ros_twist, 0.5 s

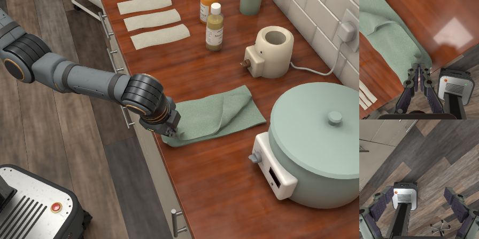R 641 -217 944, 0 0 -100, 0 -100 0, 106. L 641 236 929, 5 34 -94, 1 -94 -34, 2. Camera 916 -246 1707, -28 53 -80, 90 43 -3

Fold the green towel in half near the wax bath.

right_twist: {linear: {x: 0.000, y: 0.000, z: 0.000}, angular: {x: 0.00, y: 0.00, z: 0.00}}
right_gripper: {position: 0.106}
left_twist: {linear: {x: 0.000, y: -0.001, z: -0.002}, angular: {x: 0.00, y: 0.00, z: 0.00}}
left_gripper: {position: 0.000}
